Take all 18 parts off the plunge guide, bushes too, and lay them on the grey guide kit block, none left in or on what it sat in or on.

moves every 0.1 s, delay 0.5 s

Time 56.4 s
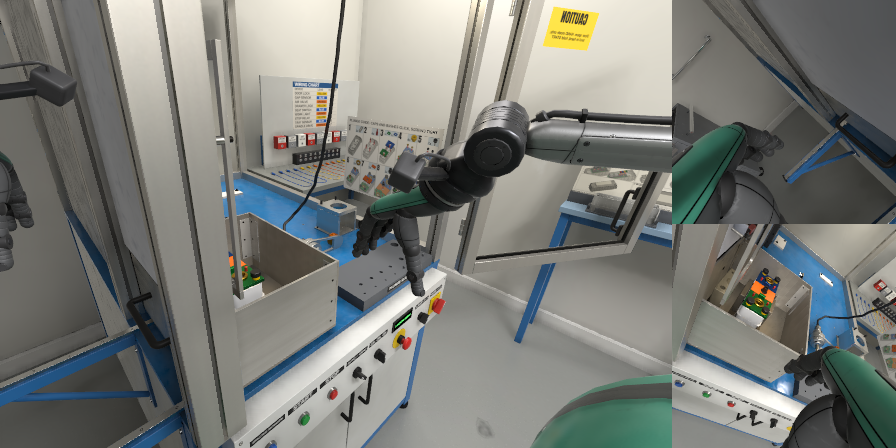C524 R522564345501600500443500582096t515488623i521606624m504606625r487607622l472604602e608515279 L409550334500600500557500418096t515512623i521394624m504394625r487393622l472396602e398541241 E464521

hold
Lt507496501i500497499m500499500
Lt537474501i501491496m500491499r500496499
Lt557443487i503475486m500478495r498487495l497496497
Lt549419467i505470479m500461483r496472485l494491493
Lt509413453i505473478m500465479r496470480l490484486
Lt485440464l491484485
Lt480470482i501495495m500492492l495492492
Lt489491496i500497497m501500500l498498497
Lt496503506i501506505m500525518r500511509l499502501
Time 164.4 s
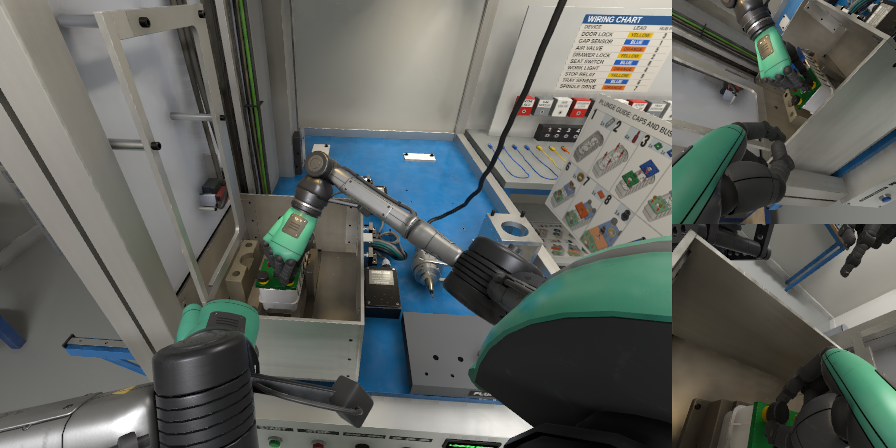C536 R480619359479597507469500405008t516530624i516562626m507545562r490543556l478542551e550580322 L469595300465593508502509400000t533422595i529390621m505460564r490463559l478462554e403555249 E464536

R499498498501520503500t500499500i500501500
R499499498502532504500i499502500
R499500498503544504500t500499500i499502500
R500500497503551503500t500499500i499502500
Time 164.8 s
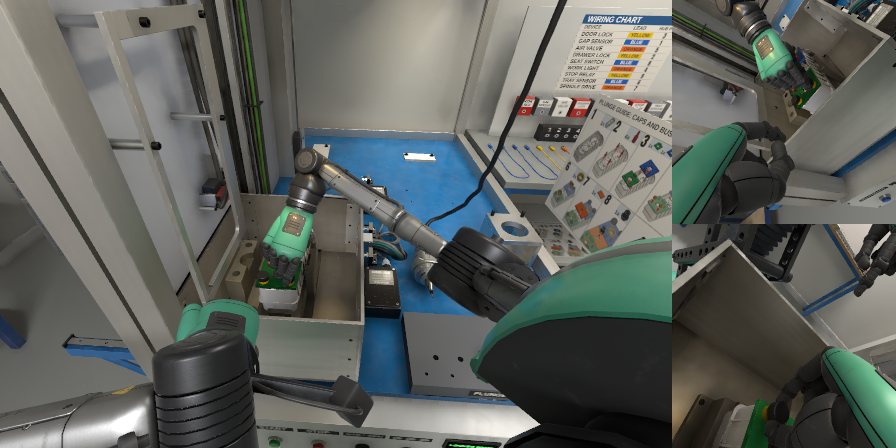C536 R480619359478597505477500403008t516530624i516562626m507545562r490543556l478542551e549579323 L469595300465593508502509400000t533422595i529390621m505460564r490463559l478462554e403555249 E464536

R499500497502554502500t501497500i500504500
R498500498501555502500e527510477
R497499500499555501500t500499500m500499503r500498502l500499502
R497499501497555501500m500499506r500499504l500499503
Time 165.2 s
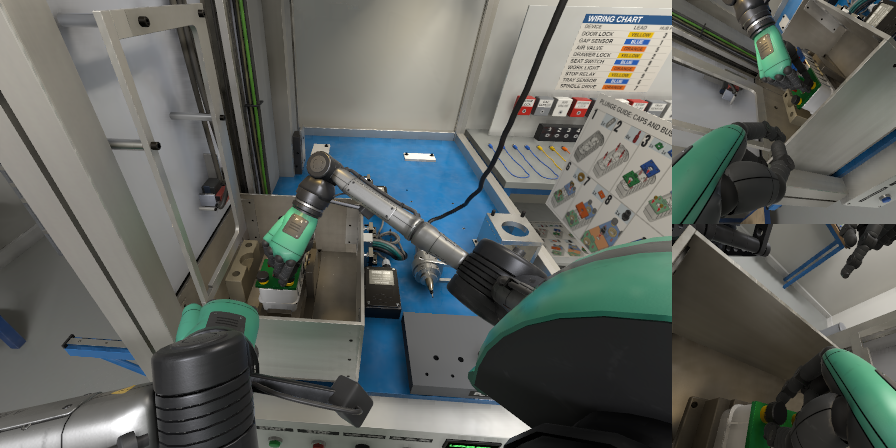C537 R480619358479596516443501418012t516528625i515564626m507545562r490543556l478542551e562584316 L469595300465593508502509400000t533422595i529390621m505460564r490463559l478462554e403555249 E464536

R497500502495555501500t499501500m500500507r500498507l501498506e483522487
R498500502493555502500i500499500m500500506l501499503
R499499503493555505500m500500502r500500504
R501499503493552507500m500500502r500500502l500500502
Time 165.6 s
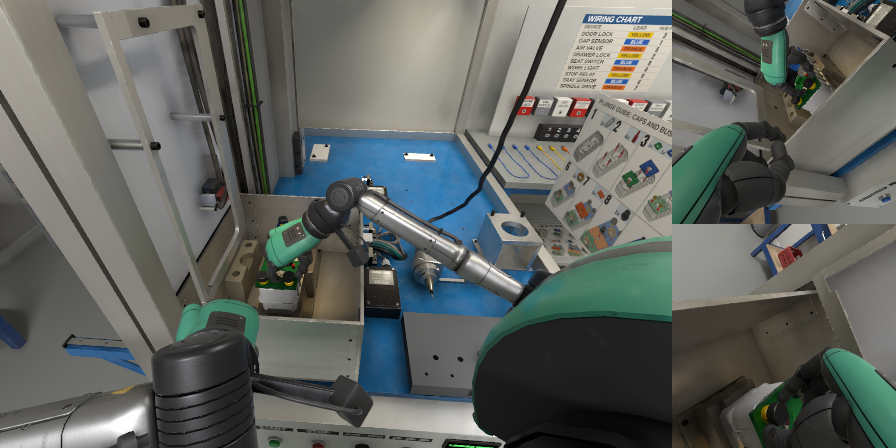C536 R480619358496596529401501484016t516525625i515568626m507545562r490543556l478542551e574589307 L469595300465593508502509400000t533422595i529390621m505460564r490463559l478462554e403555249 E464536

R501500502494544507500m499500502r500500502
R501500501496533505500
R501501500499518502500m500500502r500500502l500500502
R501501499500506500500m500500502r500499501
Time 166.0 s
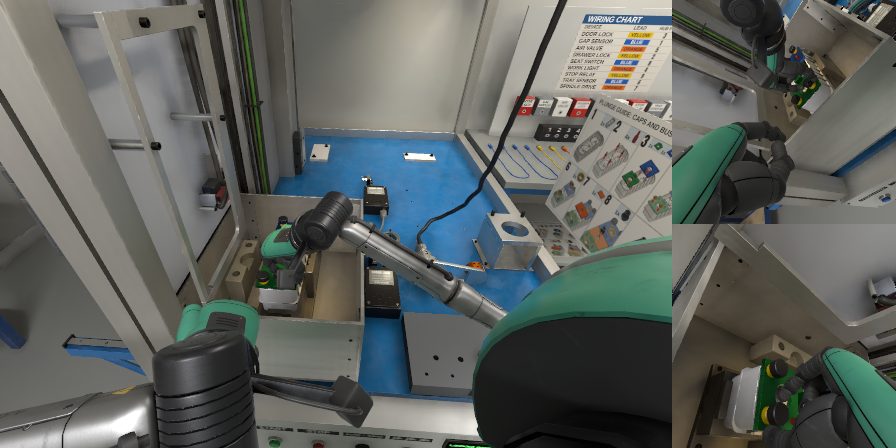C536 R479619359512598515421500561015t516526625i515568626m507544570r490541563l478540556e564598302 L469595300465593508502509400000t533422595i529390621m505460564r490463559l478462554e403555249 E464536

R500500499r500499501l501500501
hold
Rt500504499i500495499l501499501
Rt499506500i500493500
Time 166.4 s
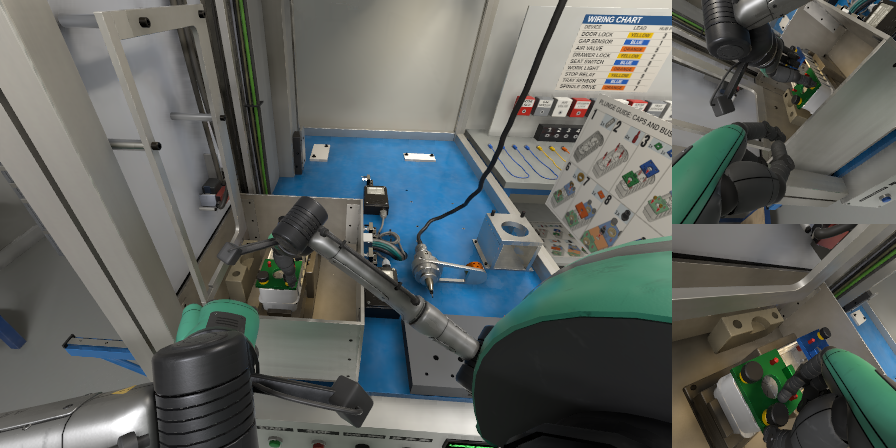C536 R480618359506600502467500594015t515526625i515568626m506544572r490541565l478540558e555603299 L469595300465593508502509400000t533422595i529390621m505460564r490463559l478462554e403555249 E464536

R501499500500498500500i500494500
R501499500500496500500t500501499i500498499
R501500500500493500500t501507497i501493497m500500499r500500499l500500499
R500500500500483500500t501513496i502487496m500500497r500500497l500500497
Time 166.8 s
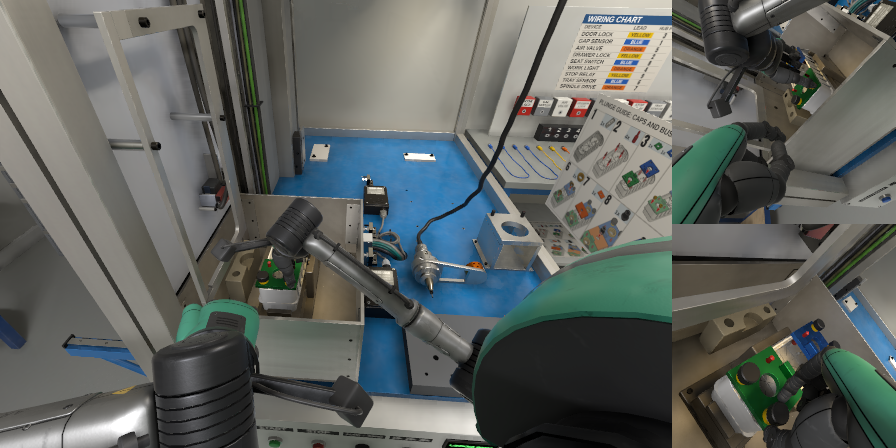C536 R480619359507600502469500595013t515527625i515567626m506543574r490540566l479539559e554603299 L469595300465593508502509400000t533422595i529390621m505460564r490463559l478462554e403555249 E464536

R500499500500473500500t501516495i502485495l501500497
R500499500500463500500m500500497r500500497
R500499499500455500500i502485495m500500497r500500497l501501497
R500499500500452501500m500500497
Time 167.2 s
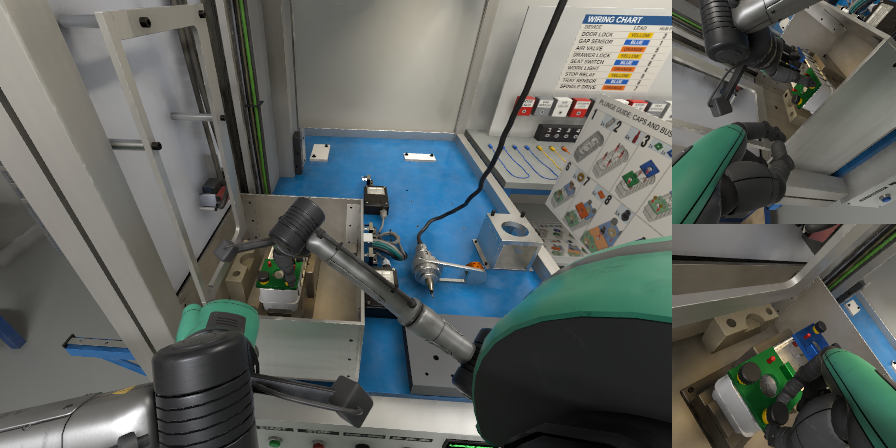C536 R480619359507600503463500593010t516529624i515563625m506544574r490540566l479539560e556603299 L469595300465593508502509400000t533422595i529390621m505460564r490463559l478462554e403555249 E464536

R500499500499452501500t500515496m500500497r500500497l500500498
R500499500499451501500m500500497r500500497l500500498e498486517
R500499500500453501500
R500499500500462501500m500500497r500501498l500501498
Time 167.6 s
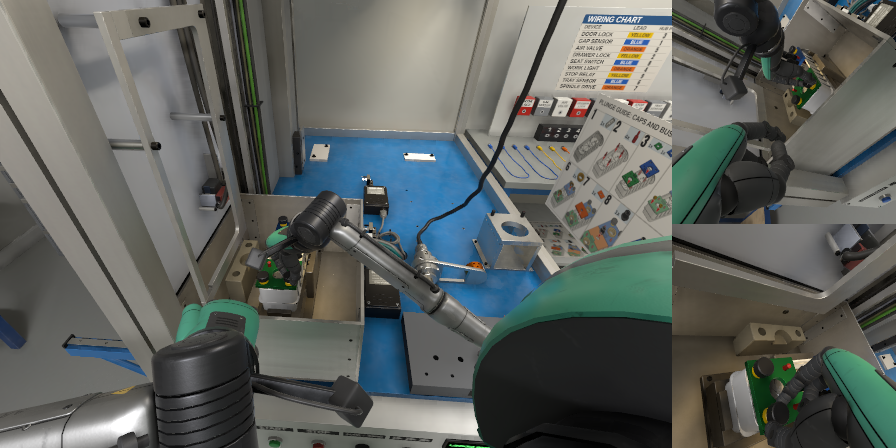C536 R480619359506600506421501562008t516530624i515562625m506544570r490540562l479539556e565598302 L469595300465593508502509400000t533422595i529390621m505460564r490463559l478462554e403555249 E464536

R500499500499473501500
R500499500499485500500
R500499500m500501498r499501499l500501499
R500499500500499500500
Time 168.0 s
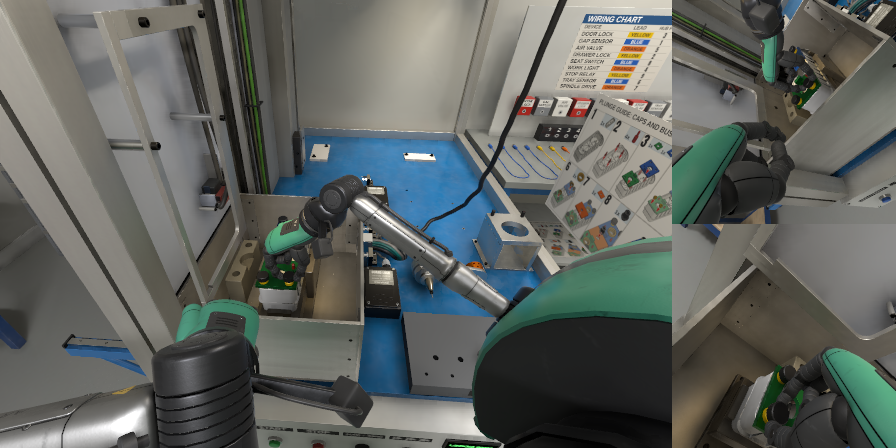C536 R480619359500600508400501495008t516530624i515562625m506544566r490540559l479540553e566591309 L469595300465593508502509400000t533422595i529390621m505460564r490463559l478462554e403555249 E464536

hold
Rt499515495r500501499l500501499
hold
R500499500
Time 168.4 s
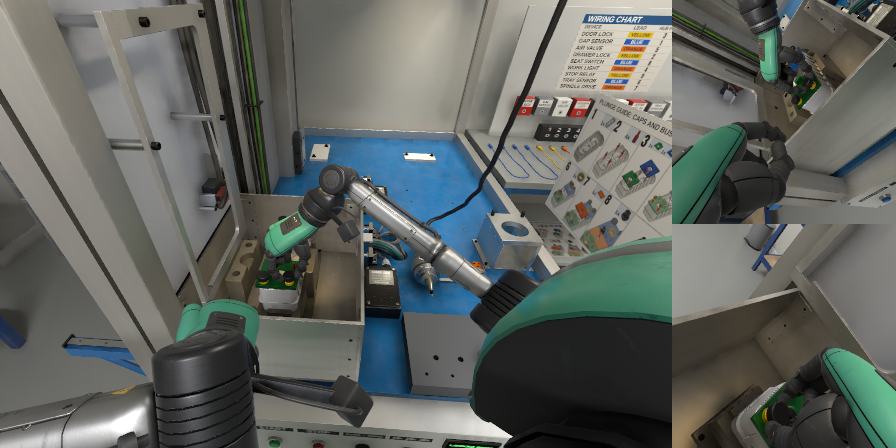C536 R480618359498600507405500470008t516530624i515562625m506544564r490541558l479541552e563589312 L469595300465593508502509400000t533422595i529390621m505460564r490463559l478462554e403555249 E464536

R499498500
R499497500
R500497499
hold
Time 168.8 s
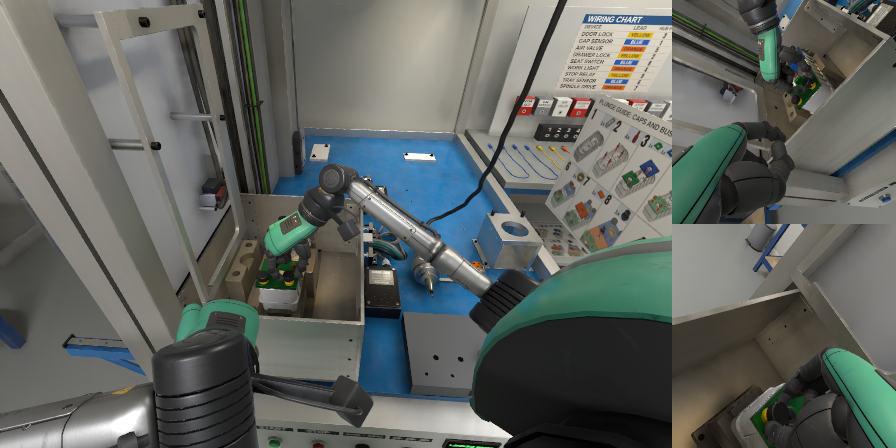C536 R480618359498600507405500469009t515530624i515562625m506545563r490542556l478542551e563589312 L469595300465593508502509400000t533422595i529390621m505460564r490463559l478462554e403555249 E464536

hold
hold
R500492500t501512497i502488496r500501499
R500484500t502510498i502490497
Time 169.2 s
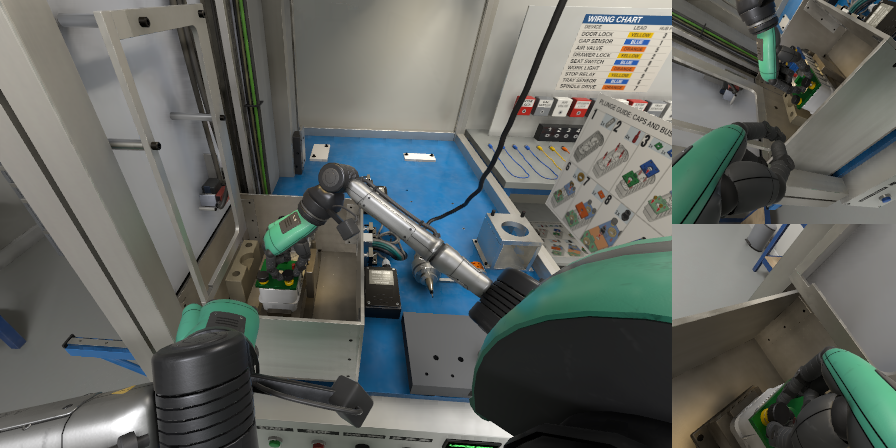C536 R480617359498600507405500469009t514530624i515562625m506545563r490542556l478542551e562589313 L469595300465593508502509400000t533422595i529390621m505460564r490463559l478462554e403555249 E464536

R502479501t501509498i501491498
R504479501500501500500t501508498i501492498
R510480502498505500500t500507498i501493498
R517482504496509500500m500500501r500500501l500499501
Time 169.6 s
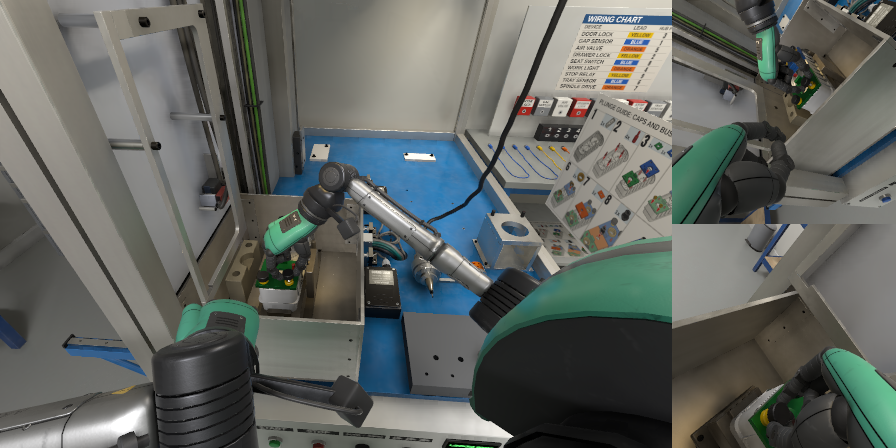C536 R480616358498600507405500469009t514530624i515562625m506545563r490542556l478542551e562588313 L469595300465593508502509400000t533422595i529390621m505460564r490463559l478462554e403555249 E464536

R527481507494513500500i501493498
R533480508493515500500t501506499l501499501
R537482509492516500500i501494499m500500501r500500501l501500501
R539486509492517500500m500499502l501500501
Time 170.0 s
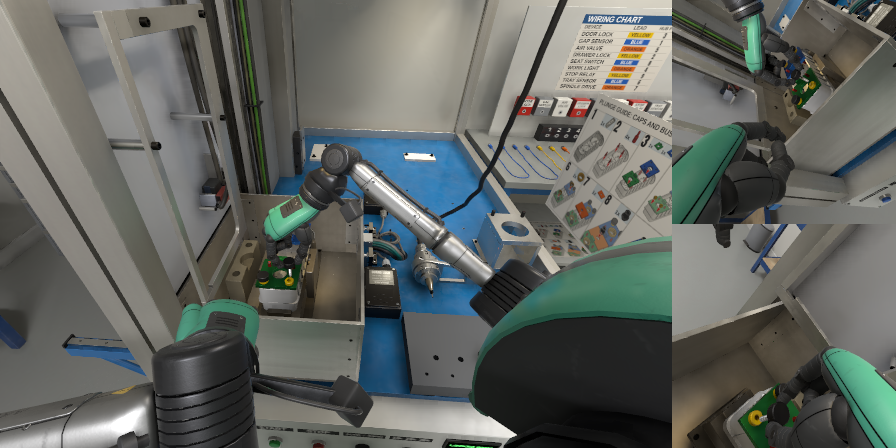C536 R482607359498600506404500473009t515530624i515563625m506545563r490543556l478542550e564586315 L469595300465593508502509400000t533422595i529390621m505460564r490463559l478462554e403555249 E464536

R541490510492517500500r500500501
R542495510493516501500i501494498l500500501
R544498508494516501500e523500482
R545499504495515501500
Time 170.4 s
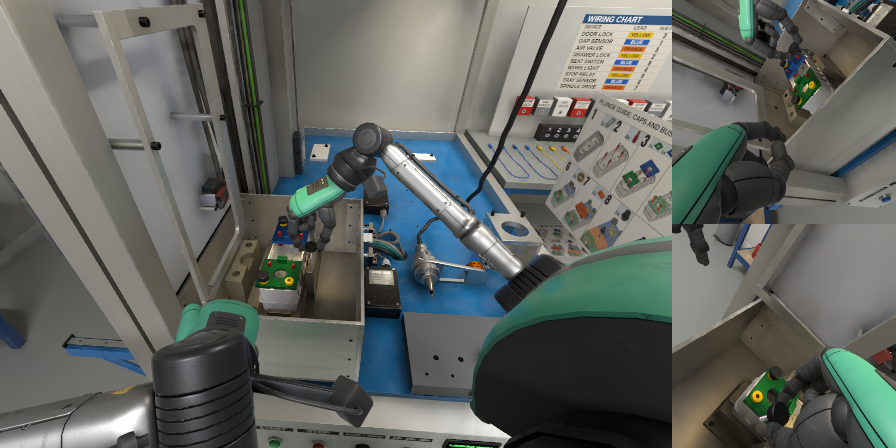C536 R495599362498600496400498494010t515529624i515563625m506545564r490543557l478541552e573583313 L469595300465593508502509400000t533422595i529390621m505460564r490463559l478462554e403555249 E464536

R548500498500511499500r500499501
R550502493506506497500
R550508490509504496500
R549515489509503495500
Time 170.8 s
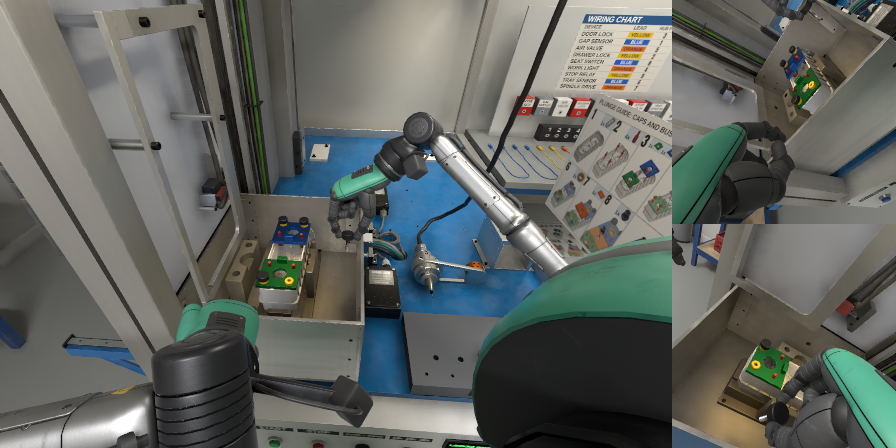C536 R514596365494599487402496520009t515529624i516563626m506544565r490543558l478541553e584581306 L469595300465593508502509400000t533422595i529390621m505460564r490463559l478462554e403555249 E464536

R547522491509504494500
R545528493509504494500
R543531494509504495500
R542533494509503495500
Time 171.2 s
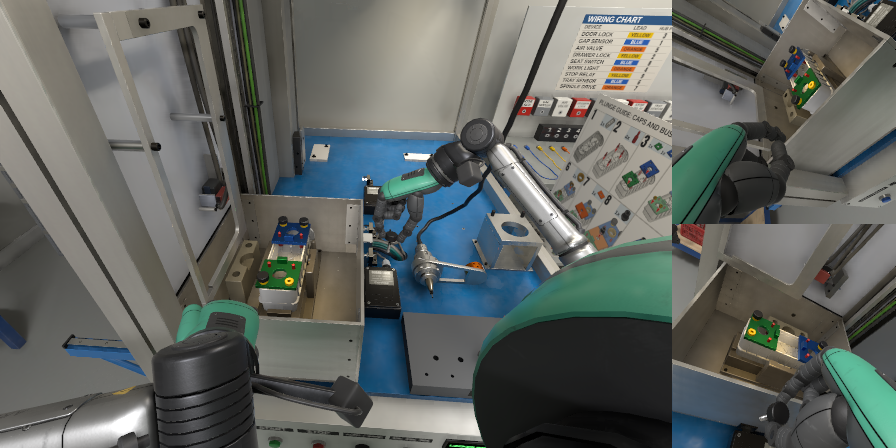C536 R535598363494600494405496532009t515529624i516563625m506544565r490542559l478541553e593585293 L469596300465593508502509400000t533422595i529390621m505460564r490463559l478462554e403555249 E464536

R541533494509503494500
R541533494508504494500
R542532494508504495500
R541532494509504496500
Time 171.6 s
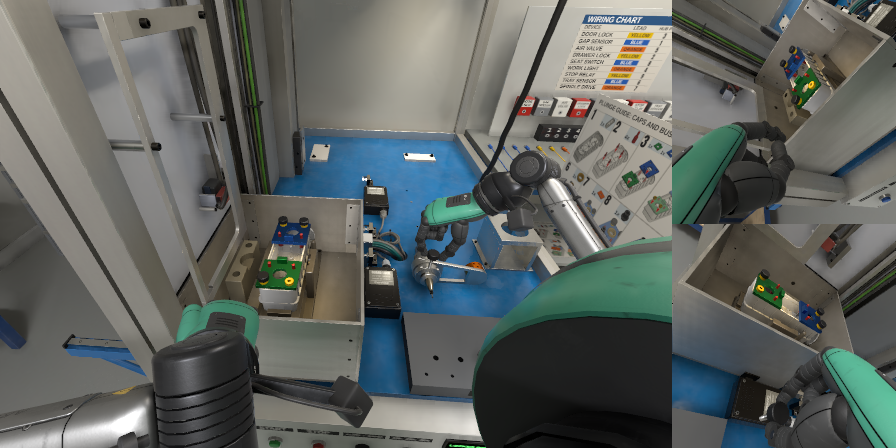C536 R555609360501600508407498538009t515529624i516563625m506544565r490542559l478541553e595592275 L469596300465593508502509400000t533422595i529390621m505460564r490463559l478462554e403555249 E464536

R539531494509504495500
R537529495508504495500
R530526495506503496500
R522523496505503497500
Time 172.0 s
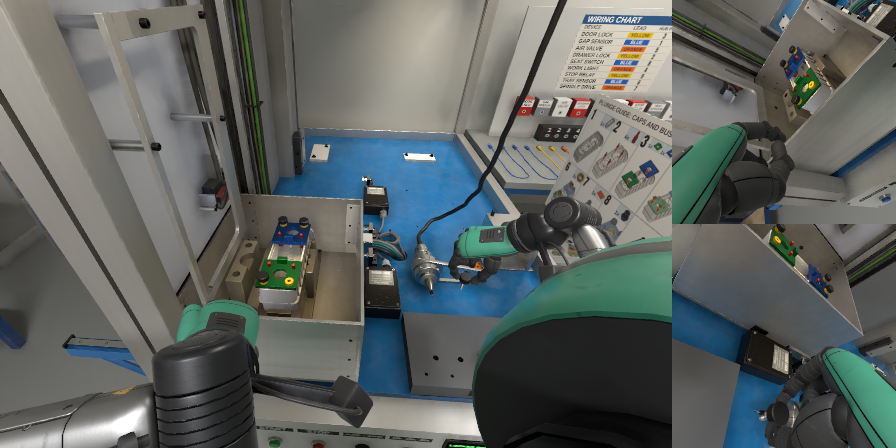C536 R576625357510597522410500543009t515529624i516563625m506544565r490542559l478541553e593596261 L469596300465593508502509400000t533422595i529390621m505460564r490463559l478462554e403555249 E464536

R512521497
R504520497
R498516495
R495512492
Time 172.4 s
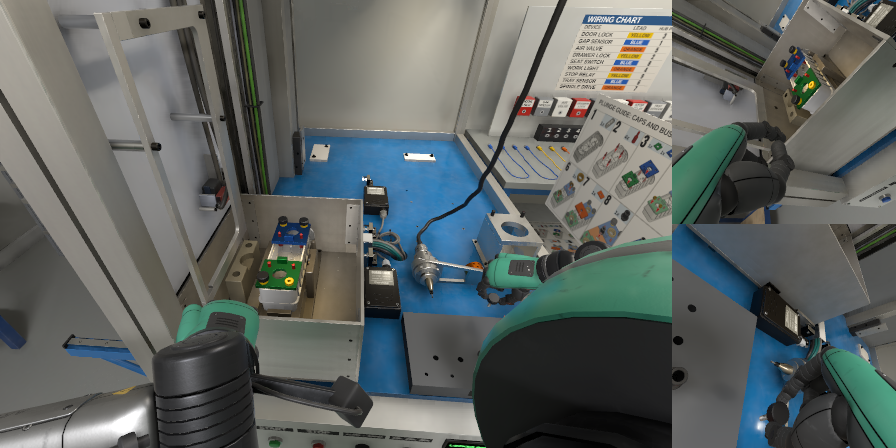C536 R590635356517594530412500547009t515529624i516563625m506544565r490542559l478541553e589598252 L469596300465593508502509400000t533422595i529390621m505460564r490463559l478462554e403555249 E464536

R495510491
R496510491
R496511492500500500500
R497510495
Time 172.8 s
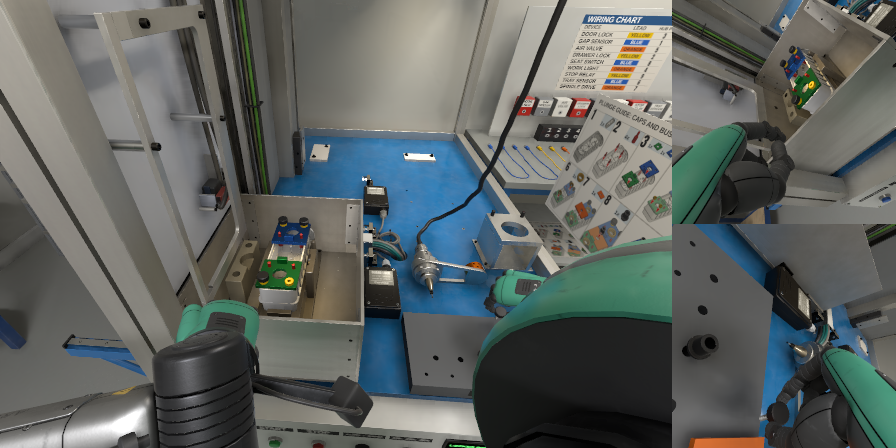C536 R593645353518593532413500549009t515529624i516563625m506544565r490542559l478541553e587600249 L469596300465593508502509400000t533422595i529390621m505460564r490463559l478462554e403555249 E464536

R498506497
hold
hold
hold
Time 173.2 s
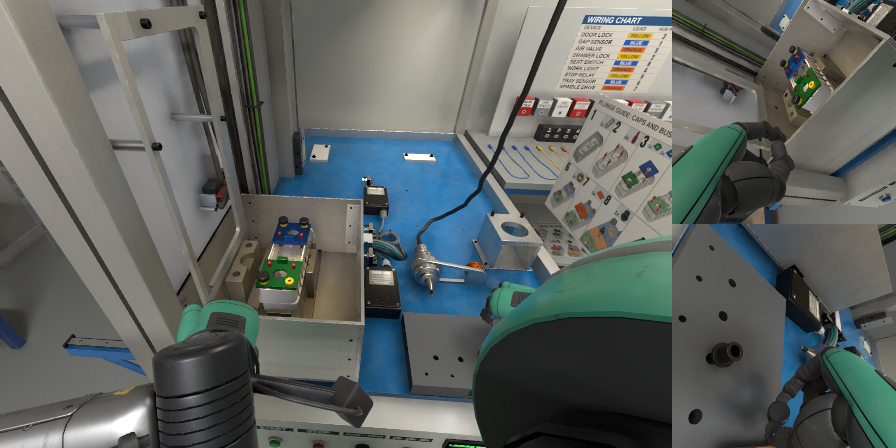C536 R591648350519593533413500549009t515529624i516563625m506544565r490542559l478541553e585601245 L469596300465593508502509400000t533422595i529390621m505460564r490463559l478462554e403555249 E464536

hold
hold
R501500501
hold
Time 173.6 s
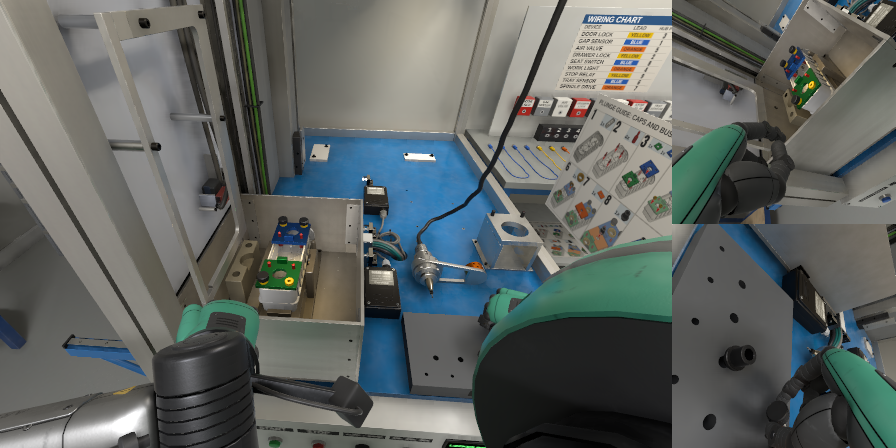C536 R590650349519593533413500549009t515529624i516563625m506544565r490542559l478541553e584601244 L469596300465593508502509400000t533422595i529390621m505460564r490463559l478462554e403555249 E464536

R500499501
hold
hold
R500500500499500501500t501504499i500496499
Rt500501500i500499500
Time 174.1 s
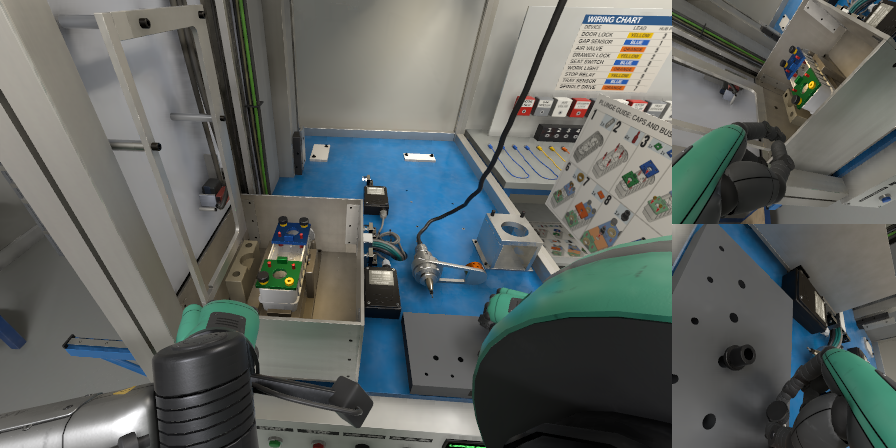C536 R591650350519593533413500549009t515529624i516563625m506544565r490542559l478541553e584601245 L469596300465593508502509400000t533422595i529390621m505460564r490463559l478462554e403555249 E464536

R500500501498500501500t500499500i500501500
R501500501498500501500t500499500i500501500
R501500500497500501500t500498500i500502500
R500499500496500502500t500498500i500502500
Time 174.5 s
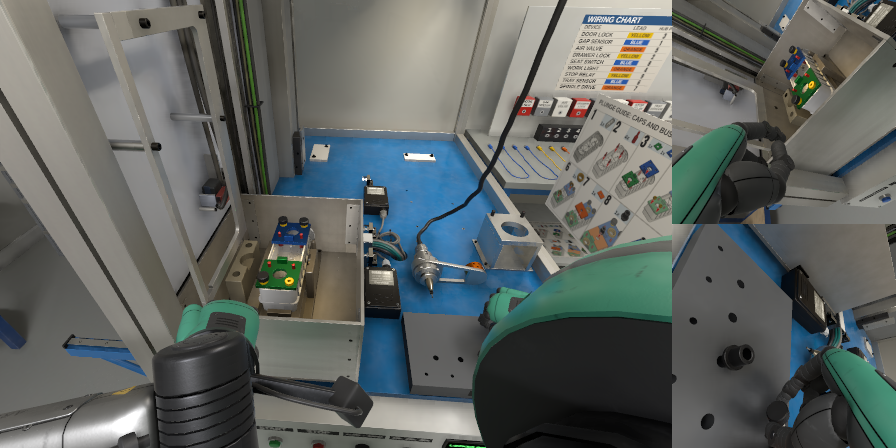C536 R590650350518593532413500549009t515529624i516563625m506544565r490542559l478541553e584601245 L469596300465593508502509400000t533422595i529390621m505460564r490463559l478462554e403555249 E464536

R500498501496500502500t500497500i500503500
R500498501496500502500t500498500m500500502r500500502l500499502
R500497500496500502500t500499500m500500504r500500504l500499504
R500494501496500502500m500500506l500500503
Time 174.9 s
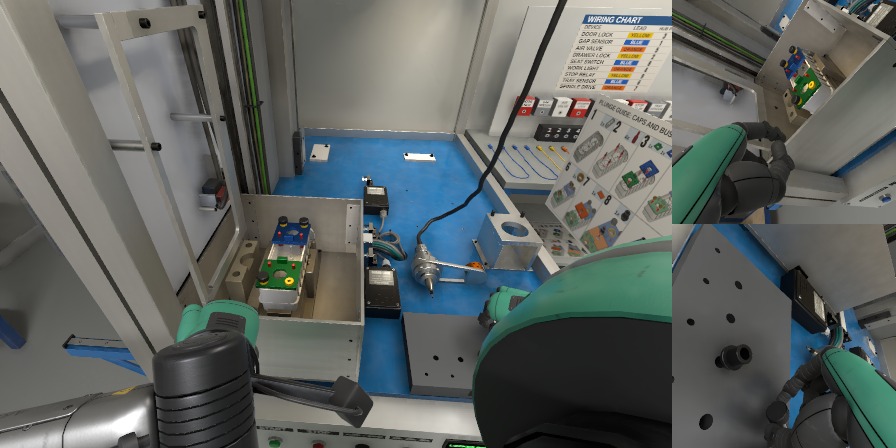C536 R591650350517594529413500549012t515527625i516565626m506544565r490542559l478541553e585601247 L469596300465593508502509400000t533422595i529390621m505460564r490463559l478462554e403555249 E464536

R501488501497500502500m500500502r500500503l500500503
R499481501497500502500i499500500m500500502
R491471502497500502500m500500502r500500502
R482464504496500503500l501500501
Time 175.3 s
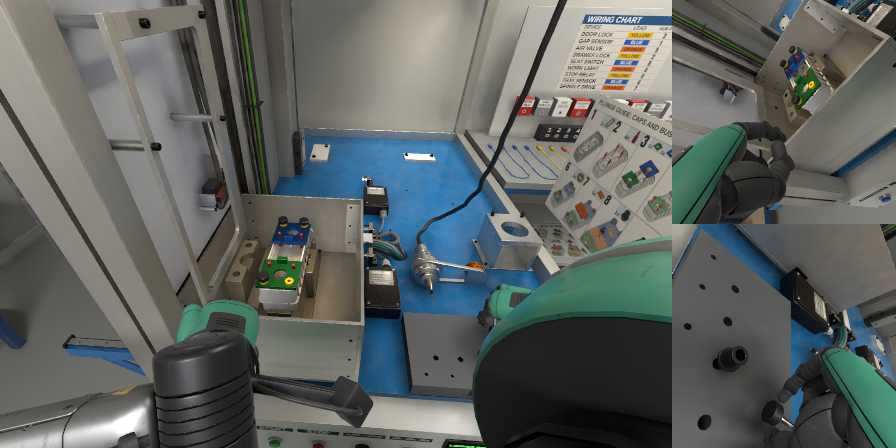C536 R590649350514596523413501549016t515525625i516568626m506544567r490541561l478540555e587600249 L469596300465593508502509400000t533422595i529390621m505460564r490463559l478462554e403555249 E464536

R471464507495500504500m500500502r500499501
R461467510495500504500m500500502r500499501
R456468511495500504500l500499501
R456468510495499505500
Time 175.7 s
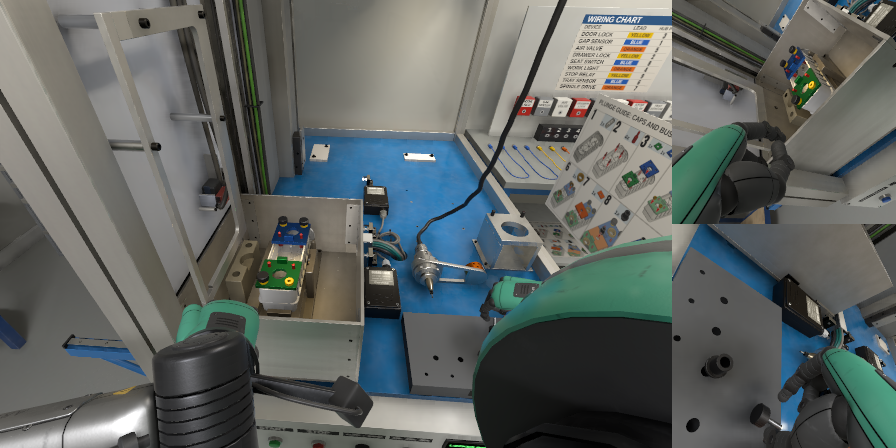C536 R589641350510598519413500549016t515525625i515568626m507544571r490541564l478540558e590598252 L469596300465593508502509400000t533422595i529390621m505460564r490463559l478462554e403555249 E464536

R456469510495499505500r500500501
R457469510495500505500e497500530
R457468510495500505500
R456469510495500505500
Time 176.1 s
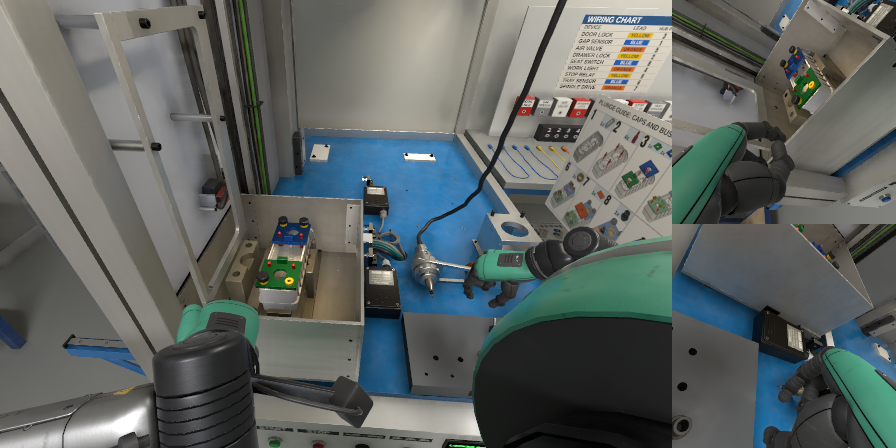C536 R573626354505599512413499549016t515525625i515568626m507543573r490540565l479540559e592597259 L469596300465593508502509400000t533422595i529390621m505460564r490463559l478462554e403555249 E464536

R454471511495500505500
R453476511495500506500
R450484511495500506500
R448491511495501505500
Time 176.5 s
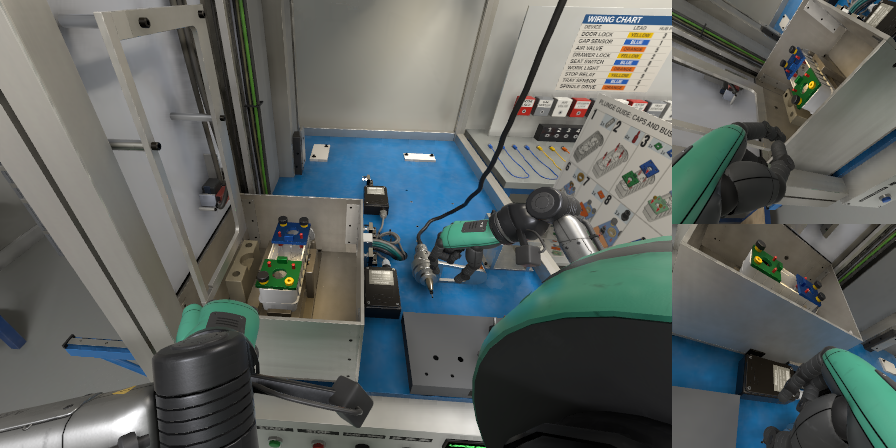C536 R554612358498600504413496549016t515525625i515568626m507543574r490540566l478539559e592596272 L469595300465593508502509400000t533422595i529390621m505460564r490463559l478462554e403555249 E464536

R446497507497502504500
R445500501499504503500
R445501495500506502500
R446502490501507501500
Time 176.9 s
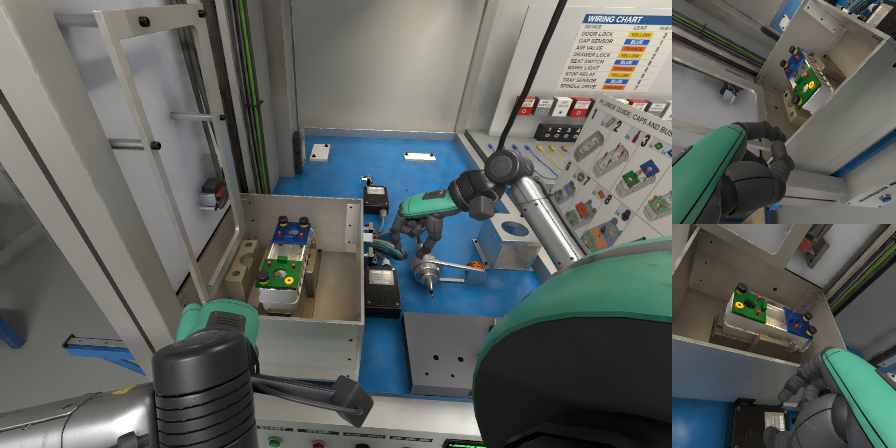C536 R530602364490599495413494549016t515525625i515568626m507543574r490540566l478539559e589592287 L469595300465593508502509400000t533422595i529390621m505460564r490463559l478462554e403555249 E464536

R446506487502508501500
R446511487502508501500e473513505
R448514488501508500500e470514504
R451515488501507500500e469513502
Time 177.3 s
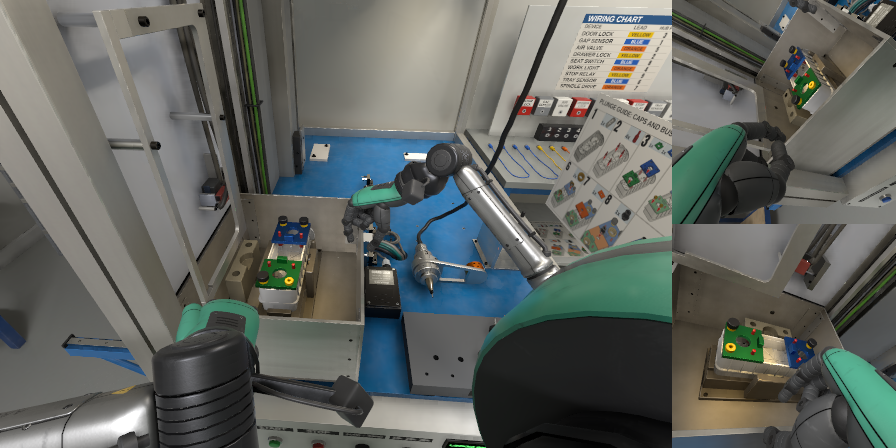C537 R509602364487599493416493554016t515525625i515568626m507543574r490540566l478539559e583591297 L469595300465593508502509400000t533422595i529390621m505460564r490463559l478462554e403555249 E464536

R458514489502506500500
R466512491502505500500
R475509493501504501500
R483506495500503501500
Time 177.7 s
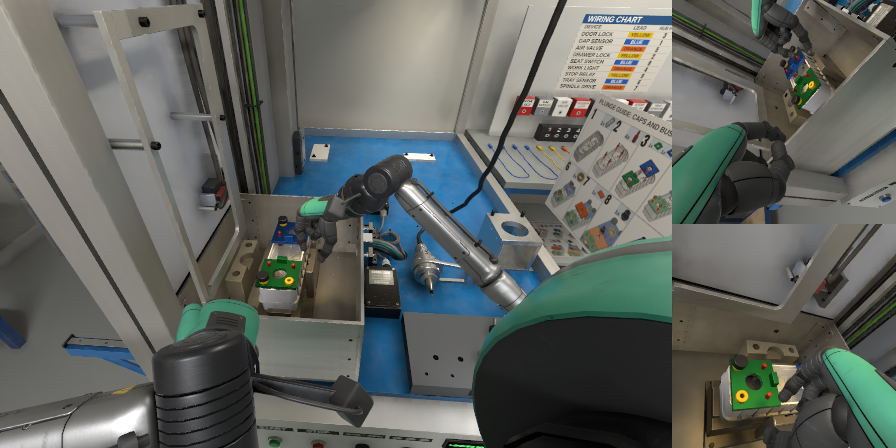C536 R487606360487599496423493564016t515525625i515568626m507543574r490540566l478539559e572596301 L469595300465593508502509400000t533422595i529390621m505460564r490463559l478462554e403555249 E464536

R491503498
hold
hold
hold
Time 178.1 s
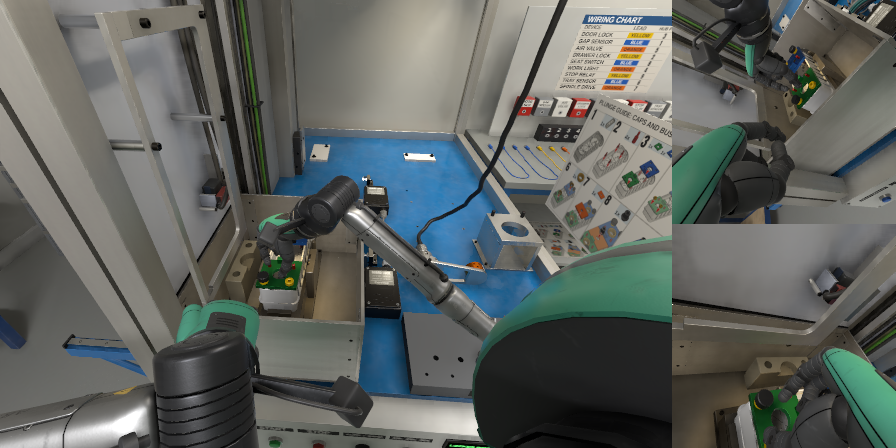C536 R471612356487599498429492570016t515525625i515568626m507543574r490540566l478539559e562600301 L469596300465593508502509400000t533422595i529390621m505460564r490463559l478462554e403555249 E464536

hold
R498504504
R495509508
R495512509501500500500
R496512507
R497511504
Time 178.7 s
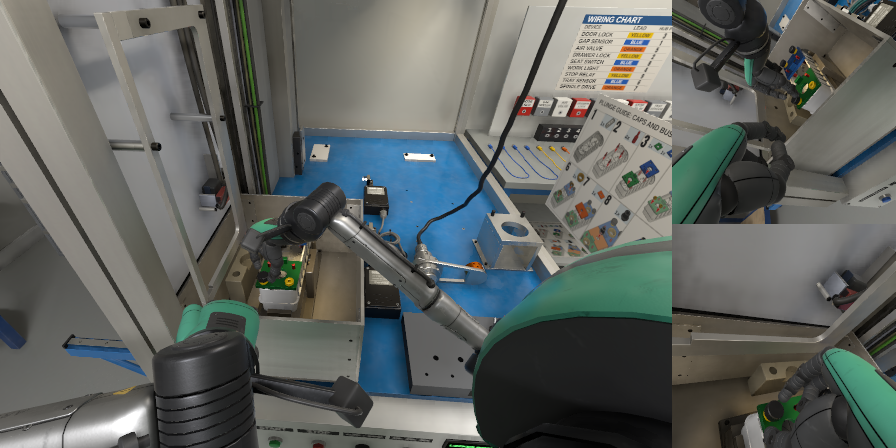C536 R469612356486599498429492570016t515525625i515568626m507543574r490540566l478539559e560600301 L469596300465593508502509400000t533422595i529390621m505460564r490463559l478462554e403555249 E464536

R499509502
R500505501
R500502500
hold
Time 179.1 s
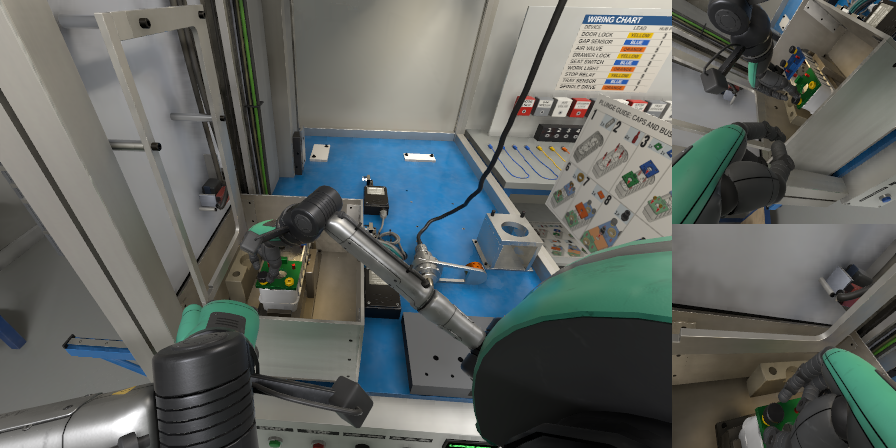C536 R468616359487599499429491570016t515525625i515568626m507543574r490540566l478539559e558601301 L469596300465593508502509400000t533422595i529390621m505460564r490463559l478462554e403555249 E464536

hold
R500500500500499499500t500504500i500496500
R500500500500498499500t500506500i500494500
R500499500500496499500t500506500i501494500
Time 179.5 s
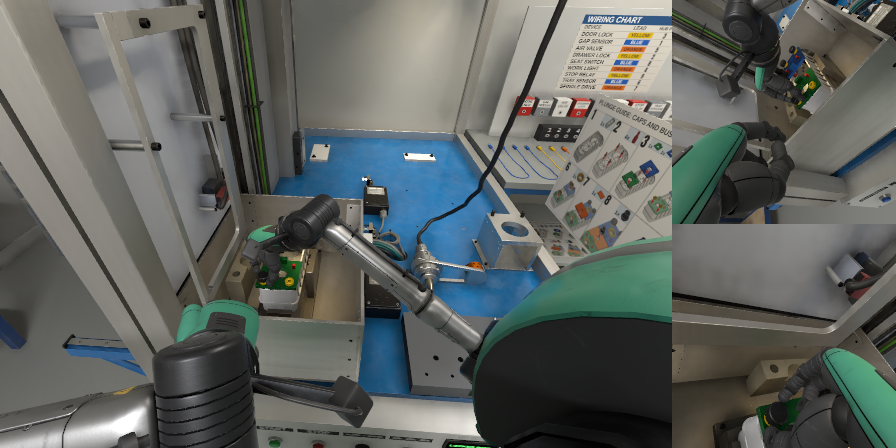C536 R467619360486599499429491570016t515525625i515568626m507543574r490540566l478539559e558601300 L469596300465593508502509400000t533422595i529390621m505460564r490463559l478462554e403555249 E464536

R500499500501493499500t500502500i501494500
R499499499504484498500t500504499i501495499
R499500499507475496500t500510497i501490497m500500498r500500498l501500498
R499500499510466495500t501516495i503484494m500500497r500500497
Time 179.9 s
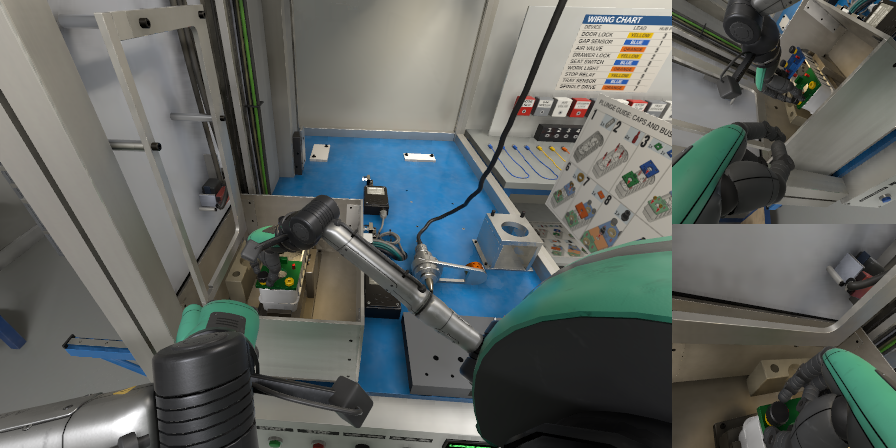C536 R467620360487599499428492569013t515527625i515566626m507543574r490540566l478539559e558601301 L469596300465593508502509400000t533422595i529390621m505460564r490463559l478462554e403555249 E464536

R500500498512459496500t501516495m500500497l501500497
R500500498513457499500t501517495i503483494m500500497r500500497
R501500498513456501500m500500497r500500497l500500498
R501500498512456502500m500500497r500500497l500500498e493493510
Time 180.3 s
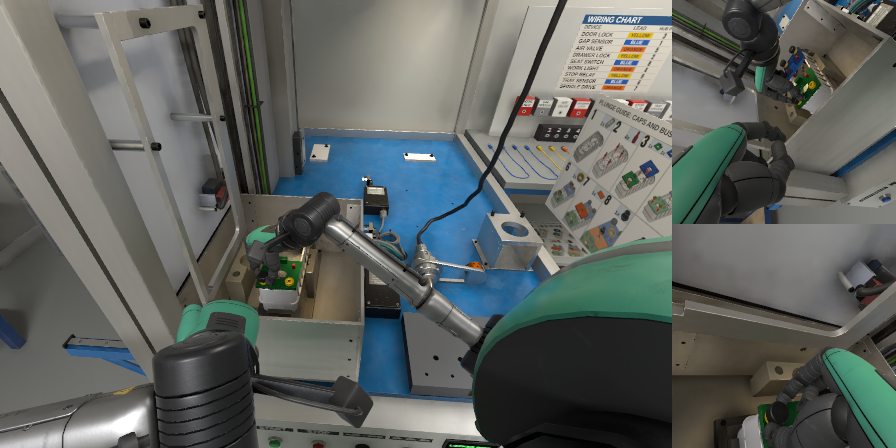C536 R467620360490600501417491555009t516529625i515563626m507543574r490540566l478539559e560598304 L469596300465593508502509400000t533422595i529390621m505460564r490463559l478462554e403555249 E464536

R502501498511456503500m500500497r500500497l500501498
R502501499507455504500
R501501501503454503500m500500497r500501497l500501498
R500500501501453502500
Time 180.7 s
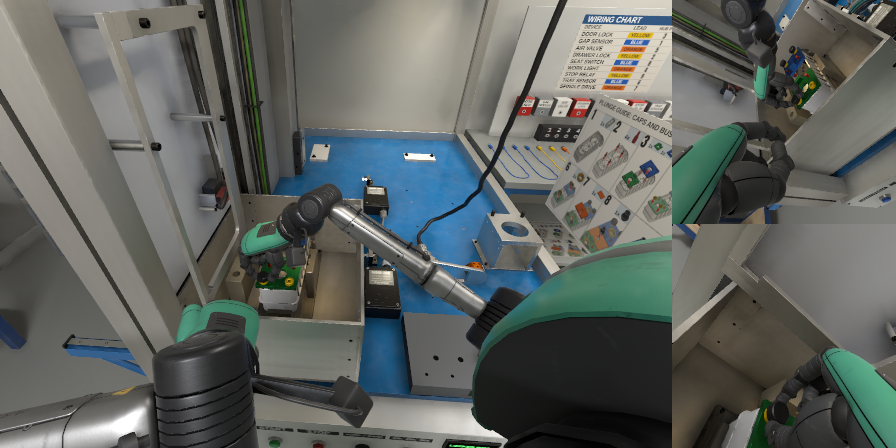C536 R467620360491599514400491496008t516530624i516562626m507544570r490540562l479539556e561592310 L469596300465593508502509400000t533422595i529390621m505460564r490463559l478462554e403555249 E464536

R500500501501455501500
R500501501501462501500m500501498r499501498l500501498
R499501501501470500500
R499500500501483500500
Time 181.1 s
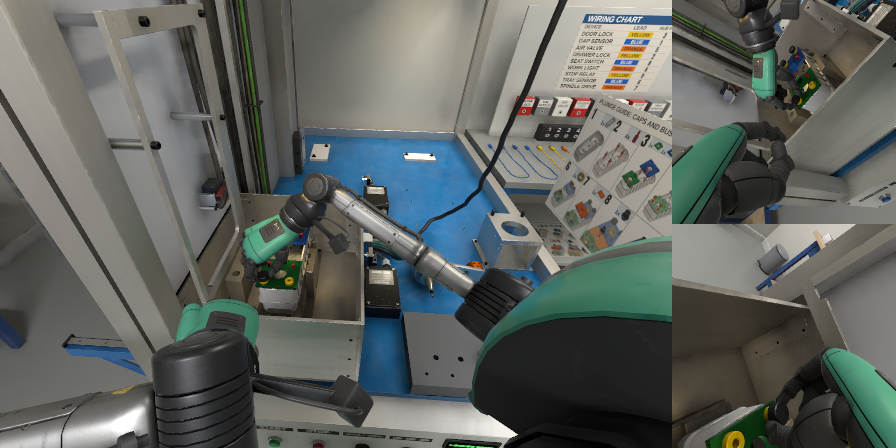C536 R467620360475596516425492434008t516530624i516562626m507544566r491540559l479540554e552587317 L469595300465593508502509400000t533422595i529390621m505460564r490463559l478462554e403555249 E464536

hold
hold
R500500499500504499500t499513496i501488496r500501500
R500499499500510500500t500504499i501496499
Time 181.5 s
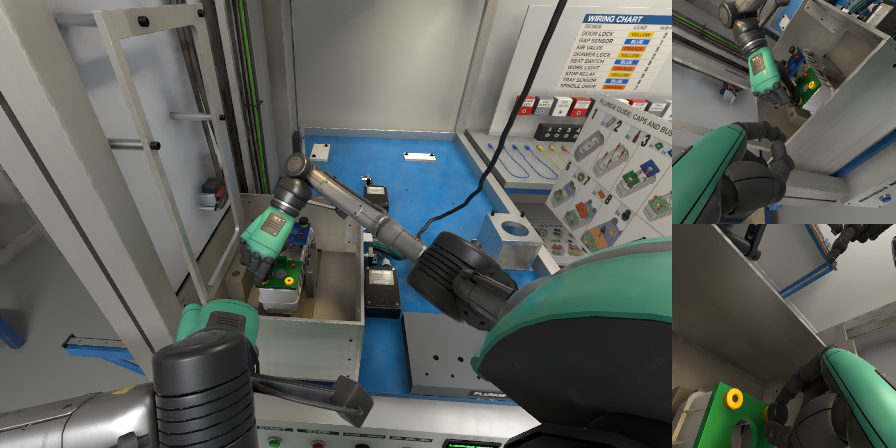C536 R467620360468595498482491402008t516530624i516562625m507545563r490542556l478541551e536577323 L469595300465593508502509400000t533422595i529390621m505460564r490463559l478462554e403555249 E464536

R500499498501521501500t500499500i500501500r500499500
R500499498501533502500t501499500i500501500r500499500
R500500498501545502500t501499500i500502500
R500500497501553502500t501499500i500502500
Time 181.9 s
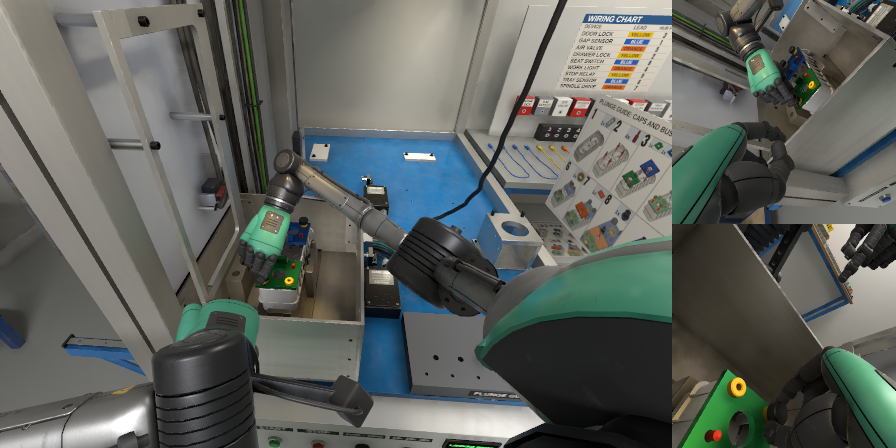C537 R467620360468595497486492401009t517530625i516562625m507545563r490542556l478542551e534576323 L469595300465593508502509400000t533422595i529390621m505460564r490463559l478462554e403555249 E464536

R499499497498556500500t501497500i500503500
R498498499494556498500
R496499501489556498500t499499500i499502500m500499504r500499502l500499503
R497499502486555500500m500498507r500499506e499514485
